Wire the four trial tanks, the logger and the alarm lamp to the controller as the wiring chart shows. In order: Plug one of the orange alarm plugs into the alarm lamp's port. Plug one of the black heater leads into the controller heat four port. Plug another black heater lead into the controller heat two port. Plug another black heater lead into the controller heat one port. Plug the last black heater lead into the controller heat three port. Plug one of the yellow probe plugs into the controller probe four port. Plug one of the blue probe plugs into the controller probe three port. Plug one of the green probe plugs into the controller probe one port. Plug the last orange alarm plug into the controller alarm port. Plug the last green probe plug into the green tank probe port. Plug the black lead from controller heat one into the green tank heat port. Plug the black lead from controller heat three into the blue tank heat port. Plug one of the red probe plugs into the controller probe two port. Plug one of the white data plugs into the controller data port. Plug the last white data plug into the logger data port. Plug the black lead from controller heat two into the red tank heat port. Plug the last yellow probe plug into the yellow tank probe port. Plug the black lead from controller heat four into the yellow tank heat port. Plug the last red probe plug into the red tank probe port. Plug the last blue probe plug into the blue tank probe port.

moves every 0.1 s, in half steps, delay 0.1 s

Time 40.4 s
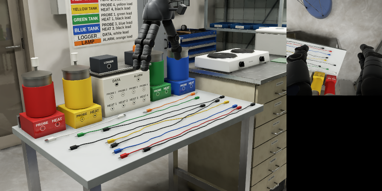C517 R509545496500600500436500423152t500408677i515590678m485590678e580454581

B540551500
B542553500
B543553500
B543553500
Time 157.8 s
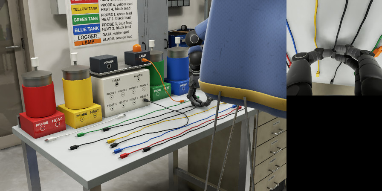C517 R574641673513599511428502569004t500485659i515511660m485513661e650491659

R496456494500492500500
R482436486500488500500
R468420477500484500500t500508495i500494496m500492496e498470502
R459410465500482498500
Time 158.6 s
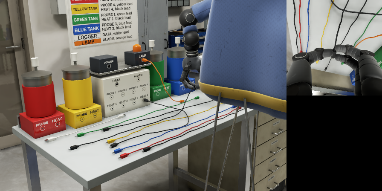C517 R563614664510599513416501554004t500485659i515511660m485513661e650482659

R451488457500472498500e456494509
R449496455500468500500
R447496451498468500500
R443496449498468500500e444498509
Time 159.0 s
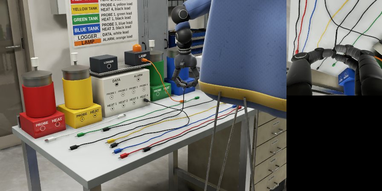C517 R552610656508598516407502536004t500485659i515511660m485513661e640480662

R439494449500466500500
R439494449500466500500
R441498447500468500500
R441498449500468502500e442500503
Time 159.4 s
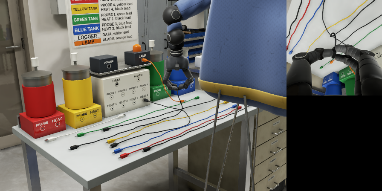C517 R539610645504599517401503512004t500485659i515511660m485513661e626480663

R443498449500468502500
R447494453500468500500
R449494457498468500500
R453496463498468502500
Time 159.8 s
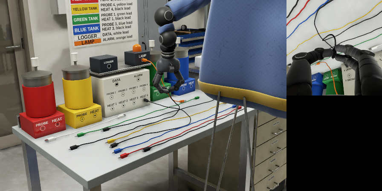C517 R526610635500598517401502487004t500485659i515511660m485513661e612479664

R455498467500466502500e464500499
R457502475500466500500
R454506483500468500500
R446516495500468502500
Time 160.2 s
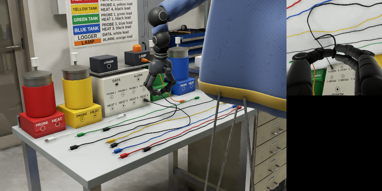C517 R516611628496599516407502463004t500485659i515511660m485513661e603479663

R440524505500468502500
R436532517500468502500
R436534523500468500500e466516497
R445536527500468500500
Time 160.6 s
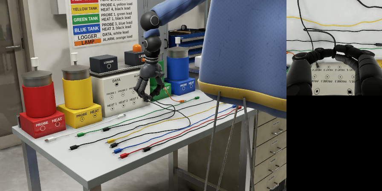C517 R503616630492599515419502442004t500485659i515511660m485513661e595483662

R451534531500472502500
R457536535500484504500
R459536537e474522493
R463534537
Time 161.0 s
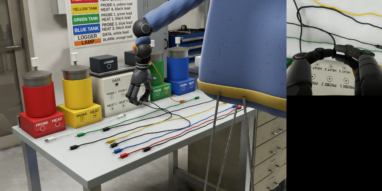C517 R491625637490599512431502427004t500485659i515511660m485513661e588487661

R465528537502500502500
R471524533
R477514526
R482506520
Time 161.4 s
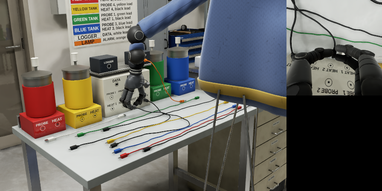C517 R484632645489599512432502427004t500485659i515511660m485513661e582490660

R486502514
R492500508
R496498504
R498496500
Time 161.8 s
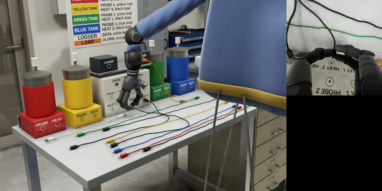C517 R481633649489599513432502427004t500485659i515511660m485513661e580491659

hold
hold
R498498500500500498500
R496498502
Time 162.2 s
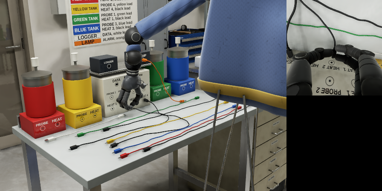C517 R480633649489599513432502427004t500485659i515511660m485513661e580491659

R494500504498498498500
R494500506496498496500
R494498506496498496500
R492498506496500496500
